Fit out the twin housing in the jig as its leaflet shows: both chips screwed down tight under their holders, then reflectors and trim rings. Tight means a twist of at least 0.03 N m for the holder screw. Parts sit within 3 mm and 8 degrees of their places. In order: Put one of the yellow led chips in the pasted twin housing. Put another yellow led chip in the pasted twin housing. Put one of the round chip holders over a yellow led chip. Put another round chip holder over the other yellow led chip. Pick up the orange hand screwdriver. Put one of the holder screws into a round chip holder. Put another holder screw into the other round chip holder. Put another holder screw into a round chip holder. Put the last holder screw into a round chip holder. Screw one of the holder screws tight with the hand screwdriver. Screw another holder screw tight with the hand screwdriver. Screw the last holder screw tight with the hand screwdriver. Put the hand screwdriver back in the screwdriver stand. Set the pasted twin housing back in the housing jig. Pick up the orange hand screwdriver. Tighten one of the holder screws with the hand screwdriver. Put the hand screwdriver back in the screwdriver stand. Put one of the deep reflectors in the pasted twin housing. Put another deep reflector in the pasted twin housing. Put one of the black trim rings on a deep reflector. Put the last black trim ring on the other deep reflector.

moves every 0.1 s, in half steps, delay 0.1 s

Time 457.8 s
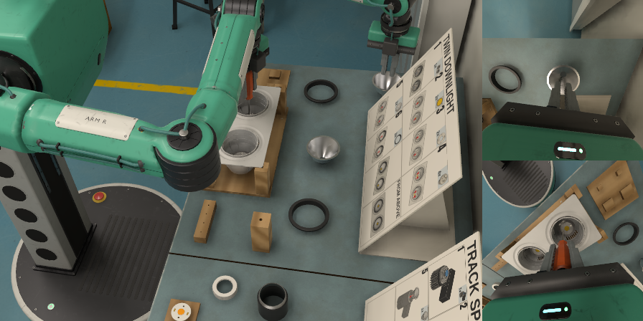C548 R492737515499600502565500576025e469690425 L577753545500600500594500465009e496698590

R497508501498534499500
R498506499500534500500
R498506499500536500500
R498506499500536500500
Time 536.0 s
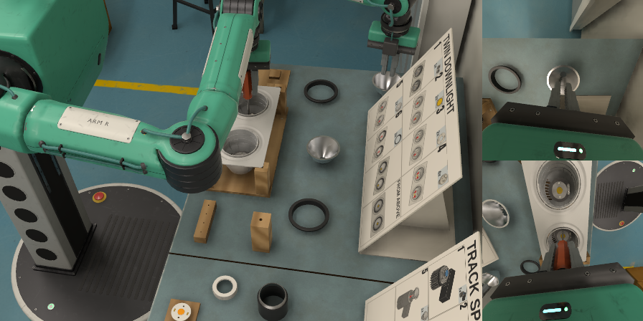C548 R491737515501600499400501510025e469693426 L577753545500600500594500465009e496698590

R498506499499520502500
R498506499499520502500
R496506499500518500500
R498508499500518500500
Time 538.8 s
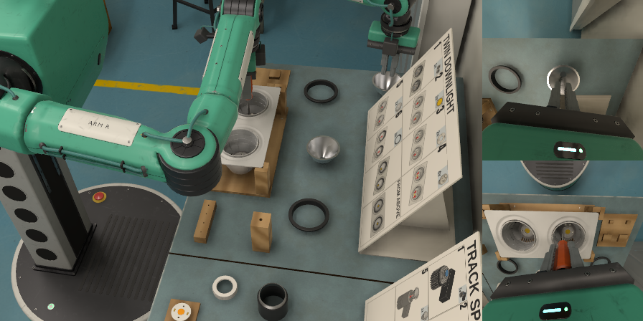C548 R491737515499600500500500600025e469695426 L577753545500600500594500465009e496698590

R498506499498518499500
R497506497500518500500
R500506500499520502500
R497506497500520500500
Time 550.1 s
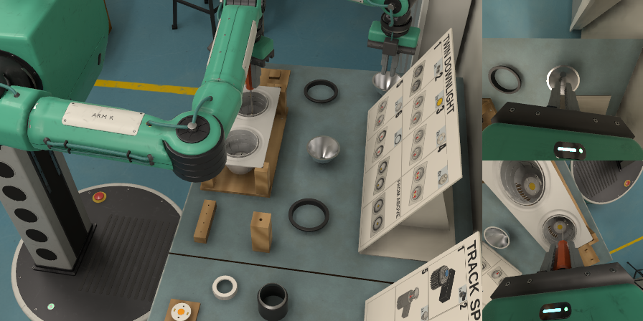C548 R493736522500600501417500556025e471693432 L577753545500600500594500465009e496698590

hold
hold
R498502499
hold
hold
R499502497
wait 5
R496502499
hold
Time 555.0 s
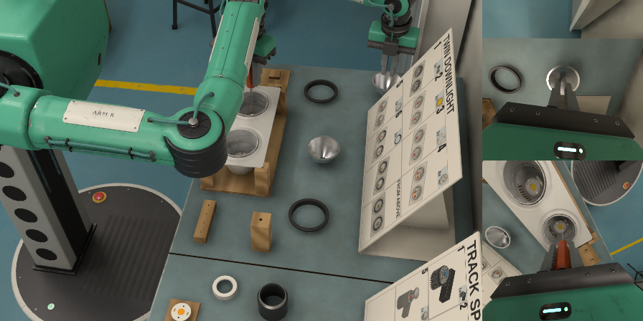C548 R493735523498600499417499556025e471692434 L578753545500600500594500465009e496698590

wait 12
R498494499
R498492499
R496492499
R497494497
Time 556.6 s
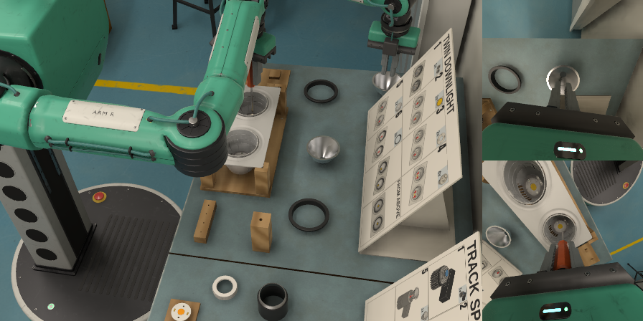C548 R494735523498600499417499556025e471691434 L578753545500600500594500465009e496698590

hold
hold
hold
R498498499500484500500
R498498499500454500500
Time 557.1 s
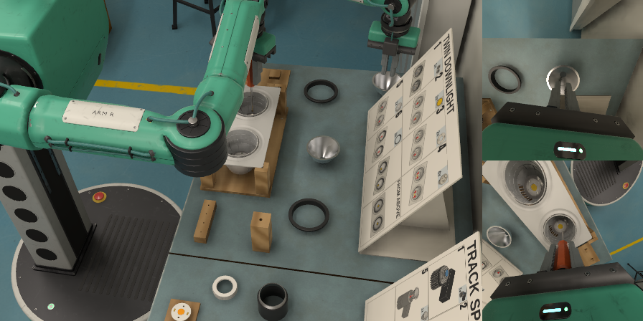C548 R494734522498600499417499556025e471691434 L578753545500600500594500465009e496698590

R498498499500434500500
R496498499501428498500
R496498499501426498500
R498498499500426500500
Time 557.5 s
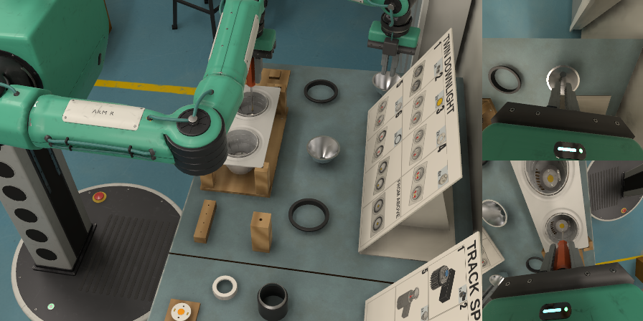C548 R494734523499600498402499517025e471691434 L578753545500600500594500465009e496698590

R498498499500426500500
R498498499500426500500
R498498499500426500500
R499498497502426501500
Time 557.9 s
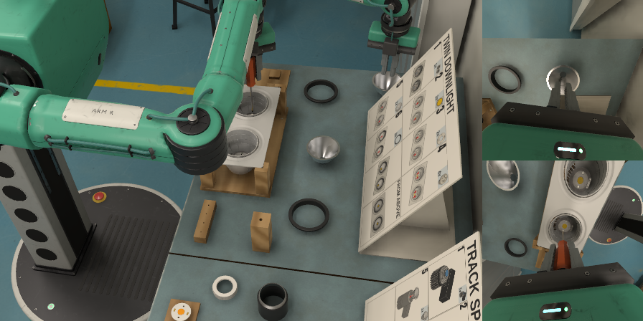C548 R494734523500600498407500463025e471690434 L578753545500600500594500465009e496698590

R499498497502426501500
R498498499500426500500
R496498499501444498500
R496496499501472498500
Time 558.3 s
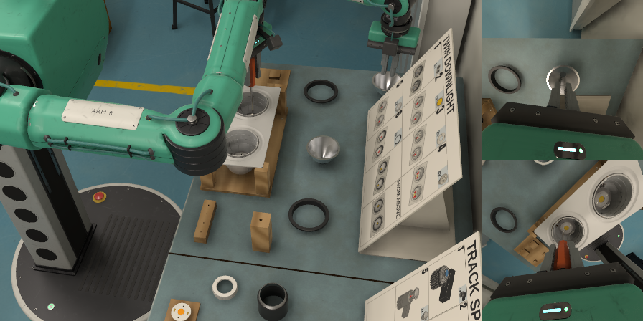C548 R494734523501600499440500420025e471690434 L578753545500600500594500465009e496698590

R499496497500492500500
R498498499
hold
hold
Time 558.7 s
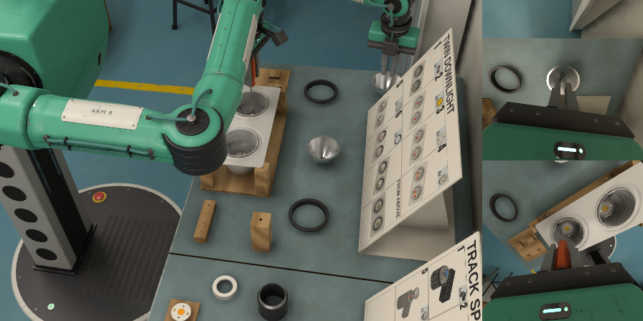C548 R494734523501600499450500413025e471690433 L577753545500600500594500465009e496698590

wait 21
R496498500
R496500500
R496502499
R499504497
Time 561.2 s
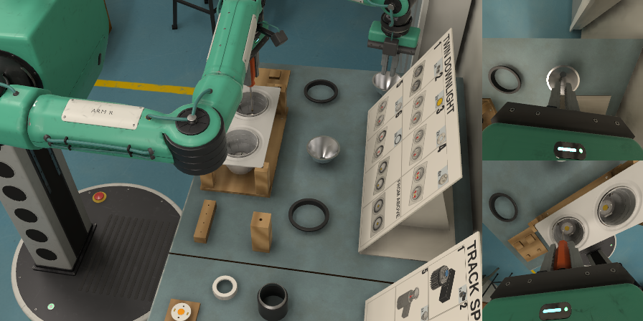C548 R494734523501600499450500413025e471690434 L578753545500600500594500465009e496698590

R499504497
R498504499
R496504499
R496504499
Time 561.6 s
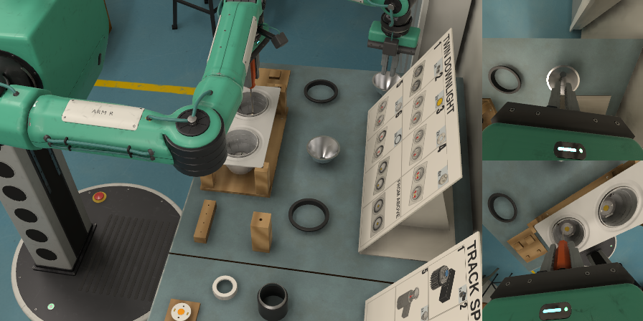C548 R494736523501600499450500413025e471690433 L578753545500600500594500465009e496698590

R498502499
R498502499
R498504499
hold
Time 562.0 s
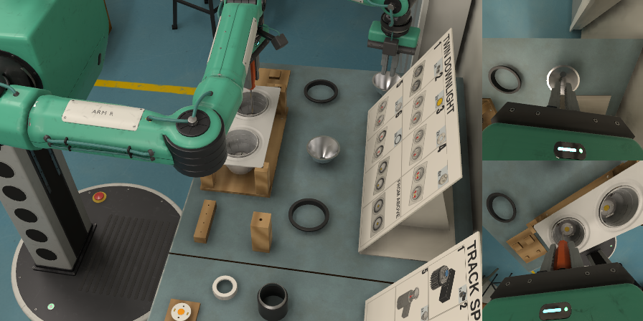C548 R494736523501600499450500413025e471691434 L577753545500600500594500465009e496698590

R498498499
hold
hold
hold
hold
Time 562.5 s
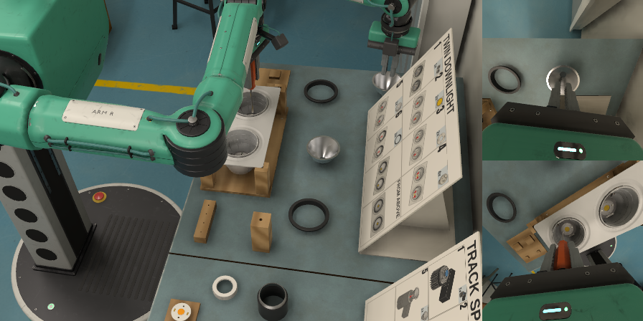C548 R494736523501600499450500413025e471691434 L578753545500600500594500465009e496698590

hold
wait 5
R496500499
R496502499
hold
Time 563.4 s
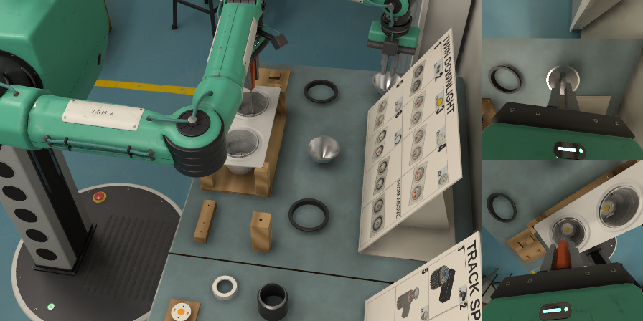C548 R494736523501600499450500413025e471691433 L577753545500600500594500465009e496698590

R500504500499504502500
R500504500499510502500
R496502499500514500500
R496502499501516498500
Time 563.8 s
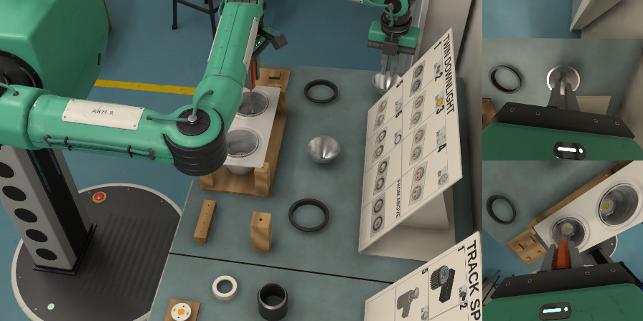C548 R494736523501600499446499416025e471691434 L577753545500600500594500465009e496698590

R497502497502518501500
R496502499500518500500
R496502499500516500500
R496502499500516500500
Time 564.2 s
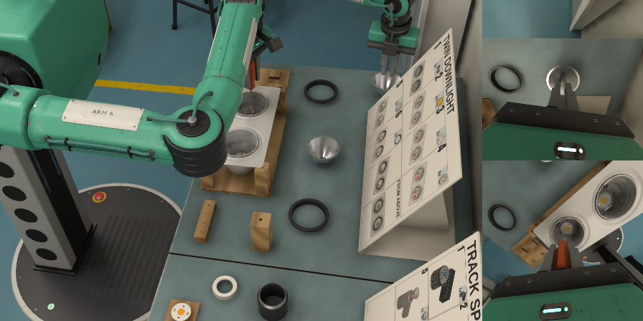C548 R494736523501600499436500423025e471691434 L577753545500600500594500465009e496698590

R499502497501518503500
R498502499499518502500
R496502499500518500500
R496502499500516500500
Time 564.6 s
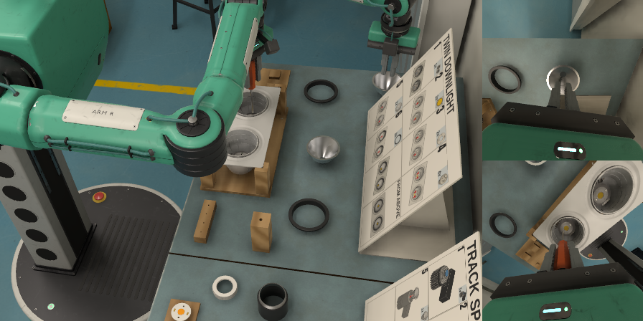C548 R494736523500600498427499431025e471691434 L577753545500600500594500465009e496698590

R496502499500516500500
R496502499500518500500
R496502500500518500500
R496502499502516501500
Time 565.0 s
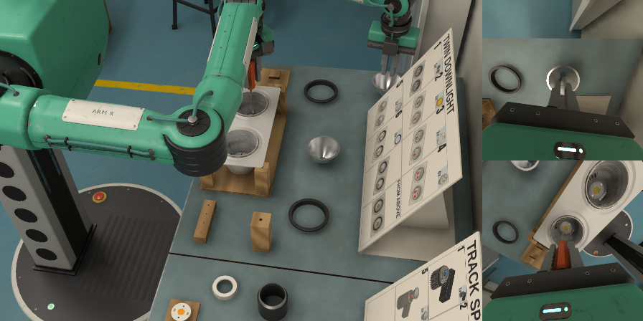C548 R494736523501600498419500441025e471691434 L577753545500600500594500465009e496698590

R496502499502516501500
R498502499501516503500
R497502501499518502500
R496502500500518500500
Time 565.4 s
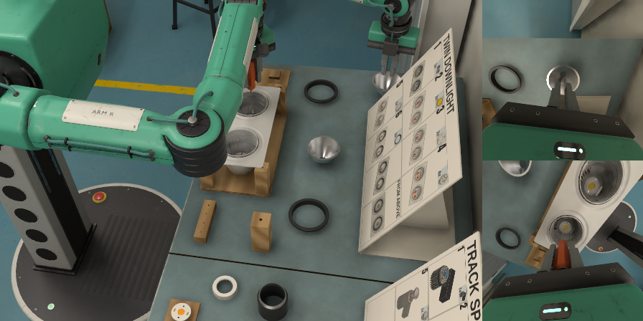C548 R494736522500600498413499451025e471691434 L577753545500600500594500465009e496698590

R497502501500516500500
R496502499502516501500
R496502499502516501500
R498502499502518501500
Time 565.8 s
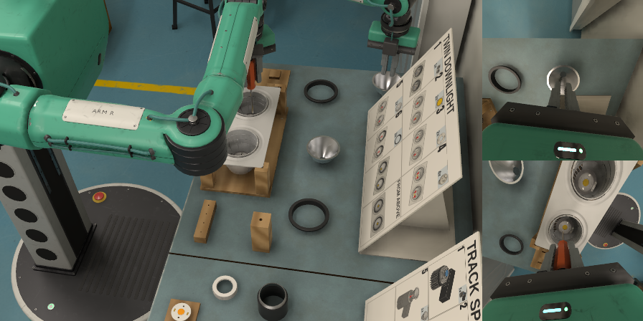C548 R494736523500600498408500462025e471691434 L577753545500600500594500465009e496698590

R496502499502518501500
R497502501500516500500
R497502501500516500500
R498502499502518501500
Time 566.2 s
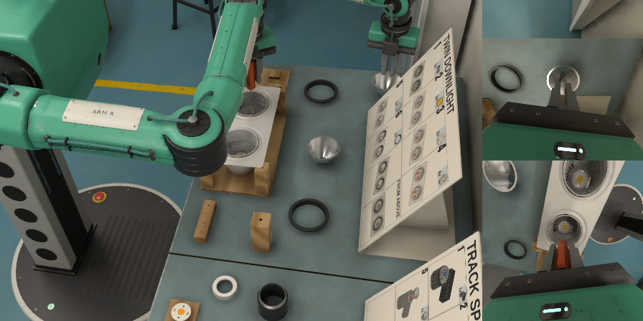C548 R494736523500600498404499473025e471691434 L577753545500600500594500465009e496698590

R498502499502518501500
R498502499502516501500
R497502501500516500500
R498502499502518501500
